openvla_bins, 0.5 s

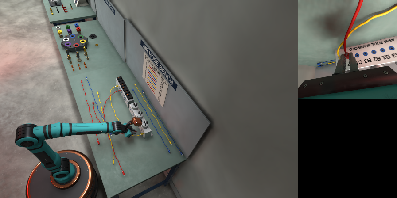R -122 274 1545, 54 28 79, -42 -72 54, 12. Base. Camera 1450, 9 -63 -77

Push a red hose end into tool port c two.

138 130 138 129 129 128 1 128 128 128
